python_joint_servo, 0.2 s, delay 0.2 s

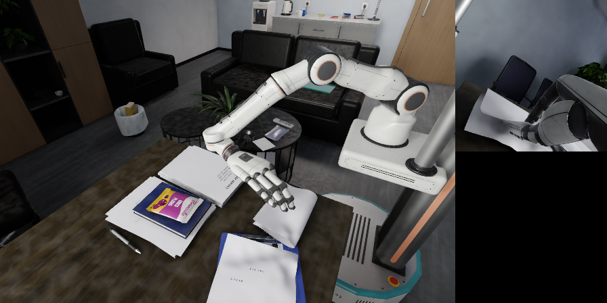R joints -38 64 67 -79 -129 89, 331 478 809, -58 16 -80, -74 29 60, 40, tips 22 60 178, 24 79 179, 6 162 176, -19 160 169, -40 151 144. Torso joints 470. Camera 173 1021 1416, 42 -68 -60, -86 -51 -1
arm.servo_j([-0.671, 1.122, 1.164, -1.372, -2.244, 1.562])
arm.gripper.move(0.040)
arm.move_thumb(0.022, 0.060, 0.178)
arm.move_index(0.024, 0.079, 0.179)
arm.move_middle(0.006, 0.162, 0.176)
arm.move_ring(-0.019, 0.160, 0.169)
arm.move_little(-0.040, 0.151, 0.144)
torso.move(0.470)

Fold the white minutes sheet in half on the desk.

arm.servo_j([-0.685, 1.158, 1.110, -1.411, -2.233, 1.545])
arm.gripper.move(0.025)
arm.move_thumb(0.026, 0.100, 0.160)
arm.move_index(0.030, 0.042, 0.161)
arm.move_middle(0.006, 0.161, 0.176)
arm.move_little(-0.041, 0.153, 0.142)
